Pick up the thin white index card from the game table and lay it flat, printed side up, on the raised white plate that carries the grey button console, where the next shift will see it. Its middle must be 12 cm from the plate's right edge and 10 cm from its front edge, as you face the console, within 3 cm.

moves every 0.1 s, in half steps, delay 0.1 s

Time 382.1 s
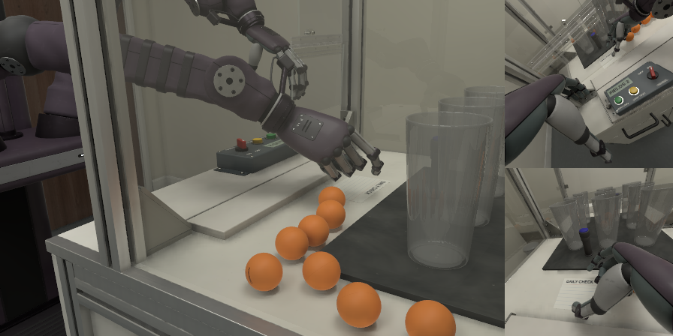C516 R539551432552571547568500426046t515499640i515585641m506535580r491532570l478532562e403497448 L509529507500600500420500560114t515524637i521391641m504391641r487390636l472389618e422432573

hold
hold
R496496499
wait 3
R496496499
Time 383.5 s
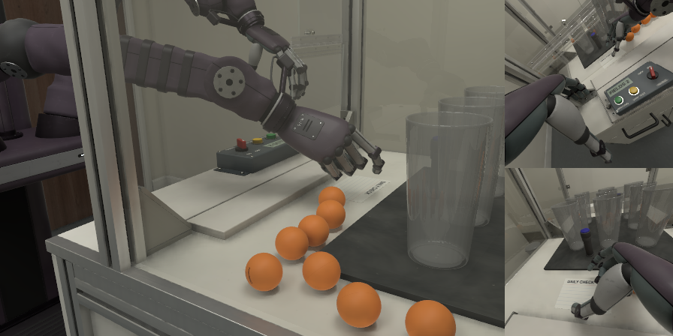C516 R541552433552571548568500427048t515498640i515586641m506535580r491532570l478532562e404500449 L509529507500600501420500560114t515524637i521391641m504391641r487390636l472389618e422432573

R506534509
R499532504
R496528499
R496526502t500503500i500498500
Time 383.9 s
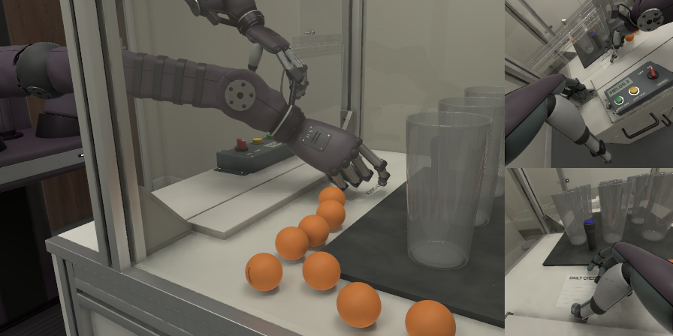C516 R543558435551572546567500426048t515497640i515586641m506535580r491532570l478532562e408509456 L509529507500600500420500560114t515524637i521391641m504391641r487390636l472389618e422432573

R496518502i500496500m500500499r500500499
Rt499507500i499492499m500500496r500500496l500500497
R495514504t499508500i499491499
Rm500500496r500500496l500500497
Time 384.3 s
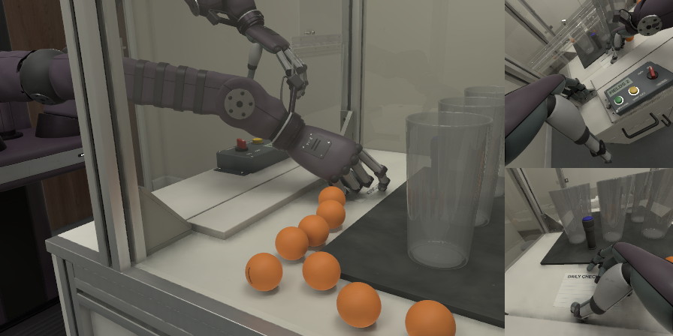C516 R544560434552572546566499425045t517499640i516584640m506535579r491532569l478532562e408511457 L509529507500600500420500560114t515524637i521391641m504391641r487390636l472389618e422432573

Rt498507500i499493500m500500496r500501496l500501497
Rt497506500i499493500m500500496l500501497
Rt497506500m500500496r500501497l500501497
Rm501500496r500501497l500501497
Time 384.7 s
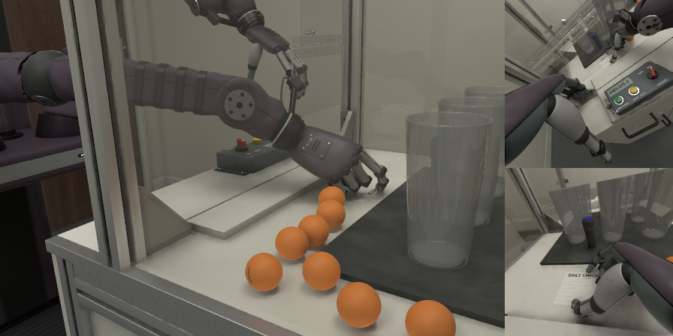C516 R544560434553572546566499425038t518504640i516579640m506535573r491533563l478533557e408512458 L509529507500600500420500560114t515524637i521391641m504391641r487390636l472389618e422432573

hold
Rm500501496r500501497l500501497
hold
Rr500501498l499501498
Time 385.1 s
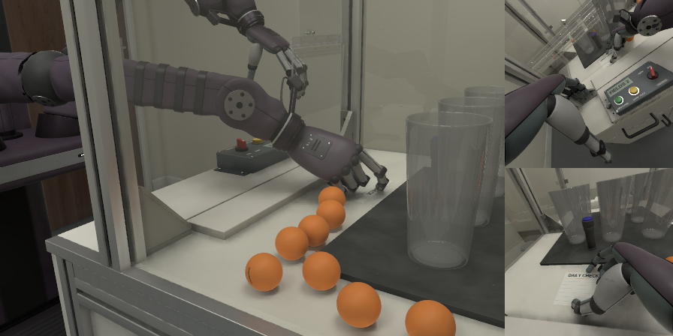C516 R544560434553572546566499425038t518504640i516579640m507536568r491534559l478534554e409512458 L509529507500600500420500560114t515524637i521391641m504391641r487390636l472389618e422432573

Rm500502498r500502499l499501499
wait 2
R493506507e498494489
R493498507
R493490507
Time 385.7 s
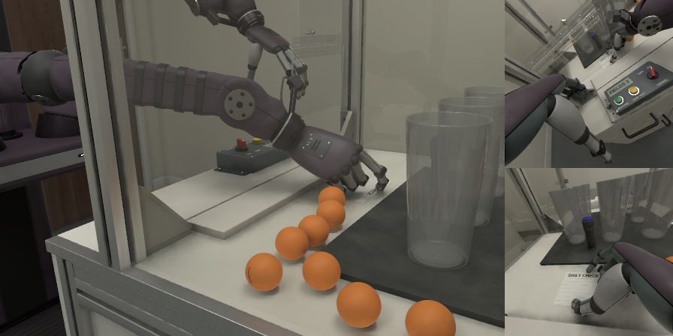C516 R544560434552572545566499425039t518504640i516579640m507538565r491536558l477535552e408512458 L509529507500600500420500560114t515524637i521391641m504391641r487390636l472389618e422432573

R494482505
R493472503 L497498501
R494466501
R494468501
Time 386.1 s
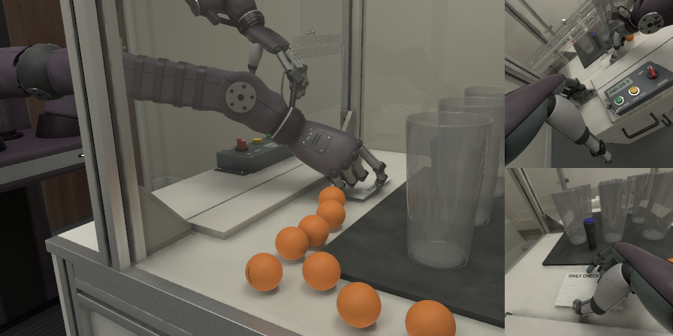C516 R544557435552572546567500425039t515504640i515579640m507538565r491537558l477535552e408509456 L509529507500600500420500560114t515524637i521391641m504391641r487390636l472389618e422432573

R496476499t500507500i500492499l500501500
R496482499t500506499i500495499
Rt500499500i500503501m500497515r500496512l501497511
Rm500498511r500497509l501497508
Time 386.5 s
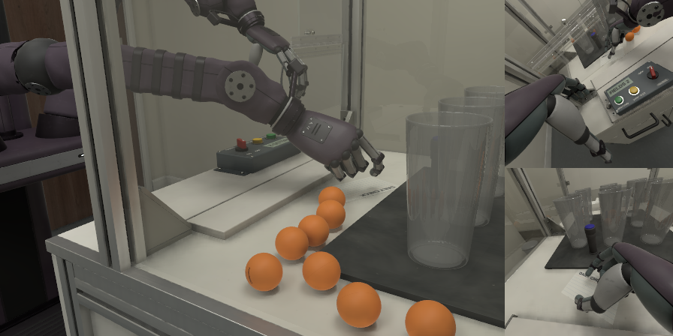C516 R544554435551572546567500425025t515513639i515569639m507538566r491536558l477536552e408506456 L509529507500600500420500560114t515524637i521391641m504391641r487390636l472389618e422432573

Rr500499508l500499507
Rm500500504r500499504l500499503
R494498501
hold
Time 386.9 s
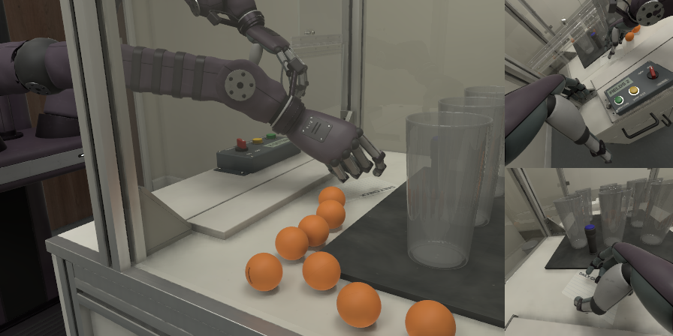C516 R544554435551572546567500425031t515509640i515575641m507535578r491533569l478532562e408506456 L509529507500600500420500560114t515524637i521391641m504391641r487390636l472389618e422432573

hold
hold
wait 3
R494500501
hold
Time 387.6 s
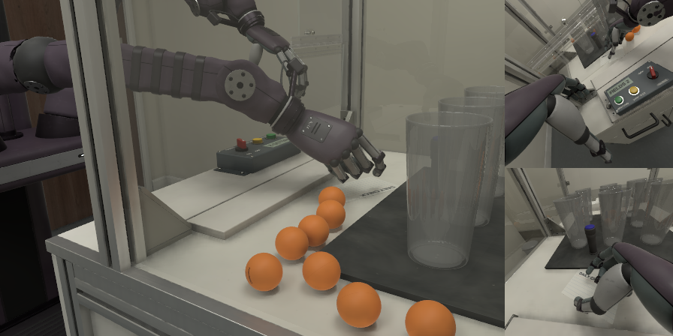C516 R543554435551572546567500425031t515509640i515575641m507535580r491532570l478531563e407506455 L509529507500600500420500560114t515524637i521391641m504391641r487390636l472389618e422432573

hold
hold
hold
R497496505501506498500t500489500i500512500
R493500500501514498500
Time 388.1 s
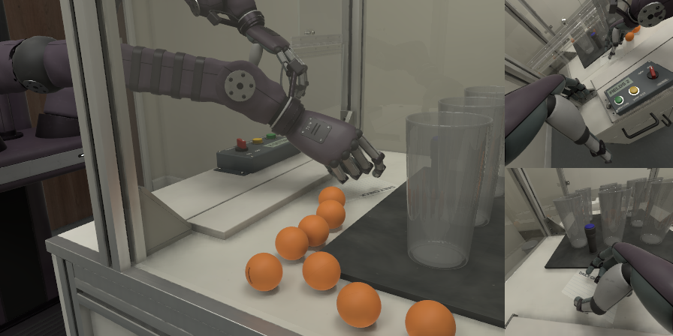C516 R543554435551572546567500425031t515509640i515575641m507535580r491532570l478531563e407505455 L509529507500600500420500560114t515524637i521391641m504391641r487390636l472389618e422432573

R489504498502522497500
R486510493502528497500t500497500e501438530
R485512490503530495500e511450558
R486510488503530495500
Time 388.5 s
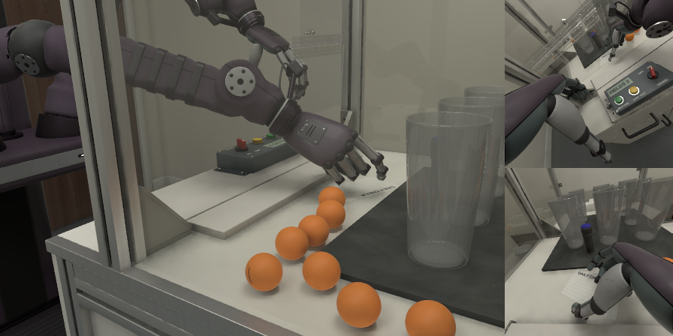C516 R543555435557571541559500419048t515498640i515586641m507535580r491532570l478531563e407497456 L509529507500600500420500560114t515524637i521391641m504391641r487390636l472389618e422432573

R489506488503526495500
R492506490501520496500
R495510494
R495516497
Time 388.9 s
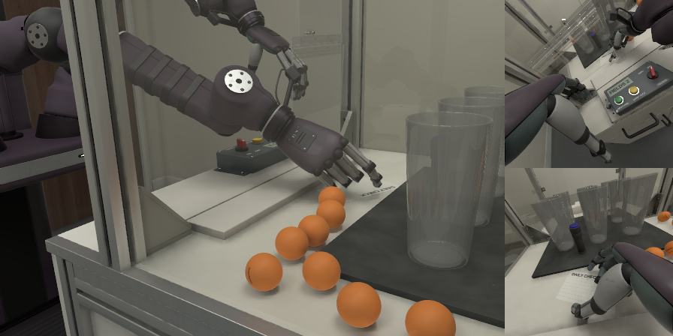C516 R542557433564569534547500411048t515498640i515586641m507535580r491532570l478531563e409493468 L509529507500600500420500560114t515524637i521391641m504391641r487390636l472389618e422432573

R496520499500502500500
R496522499t500502500i500497500
R497518501t500503500i500496500m500500499r500500499l500500499
Rt500508500i500492499m500500496r500500496l500500497
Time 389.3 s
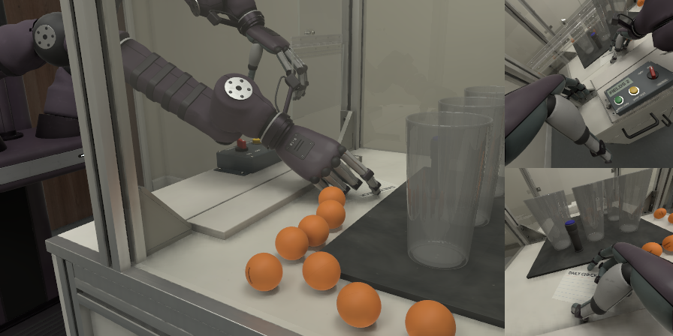C516 R542560433565569532544500410048t515498640i516586640m507535580r491532570l478531563e410495471 L509529507500600500420500560114t515524637i521391641m504391641r487390636l472389618e422432573

R496514502t500508500i500492499
Rt499508500i499492499m500500496r500500496l500500497
Rt498507500i499494500m500500496r500501496l500501497
Ri499494500m500500496l500501497
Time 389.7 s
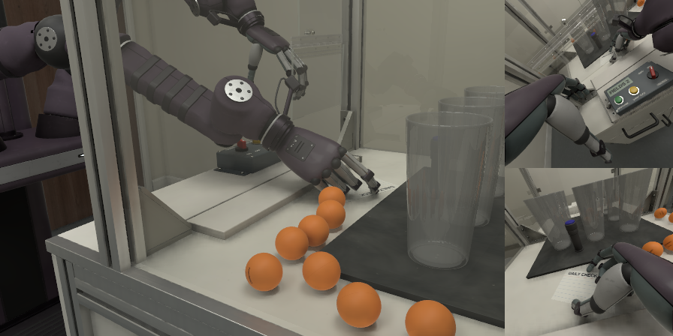C516 R542560433566568532544500410038t518504640i516580639m507535576r491532566l478532560e411496471 L509529507500600500420500560114t515524637i521391641m504391641r487390636l472389618e422432573

Rt498505500i499494500m500500496r500501497l500501497
Rm500500496r500501497l500501497
Rm500500496r500501497l500501497
Rm500501496r500501497l500501497
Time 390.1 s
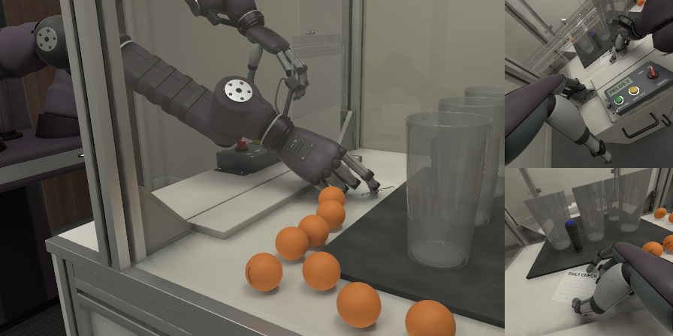C516 R542560432566568532544499410037t518505640i516579640m507535571r491533562l478533556e411496471 L509529507500600500420500560114t515524637i521391641m504391641r487390636l472389618e422432573

hold
Rm500501498r500501498l499501498
hold
Rm500501499r499502499l499502499
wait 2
R494506501
R496500502
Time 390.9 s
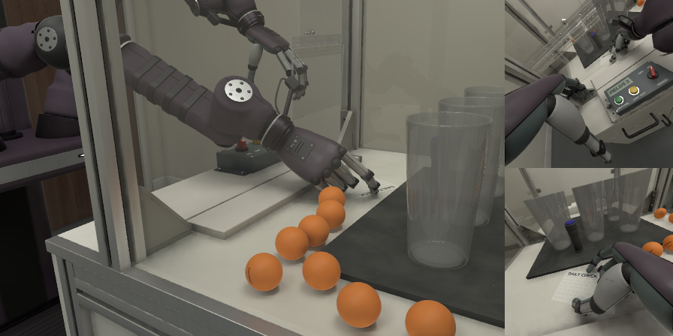C516 R542560433566568532544499410038t518505640i516579640m507537566r490536558l477536552e411496471 L509529507500600500420500560114t515524637i521391641m504391641r487390636l472389618e422432573

R494490501
R494482501
R494472501
R494468501
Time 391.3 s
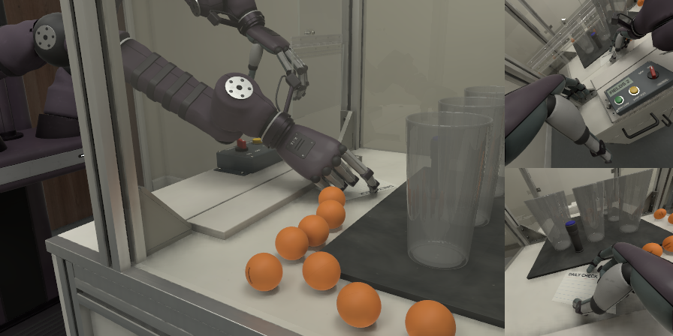C516 R542559433565569532544500410038t516505640i515579640m507537566r490536558l477536552e410495471 L509529507500600500420500560114t515524637i521391641m504391641r487390636l472389618e422432573

R496470499
R497476501
R497482501
R497488501
